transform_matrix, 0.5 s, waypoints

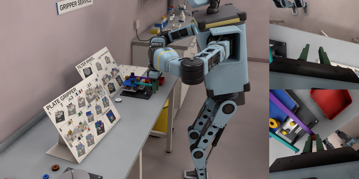R 350 -65 108, -1 0 -100, -70 -71 0, 13. L 352 272 174, 0 0 -100, 25 97 0, 33. Base. Camera 336 1596 828, 9 -89 -44, -100 -9 -1
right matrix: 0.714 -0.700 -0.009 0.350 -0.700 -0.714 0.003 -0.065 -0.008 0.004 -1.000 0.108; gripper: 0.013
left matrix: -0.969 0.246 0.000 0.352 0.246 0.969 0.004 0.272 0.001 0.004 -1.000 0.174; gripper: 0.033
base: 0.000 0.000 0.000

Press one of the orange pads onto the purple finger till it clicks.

right matrix: 0.714 -0.700 -0.008 0.351 -0.700 -0.714 0.003 -0.064 -0.008 0.004 -1.000 0.107; gripper: 0.028
left matrix: -0.969 0.246 -0.001 0.352 0.246 0.969 0.004 0.272 0.002 0.004 -1.000 0.173
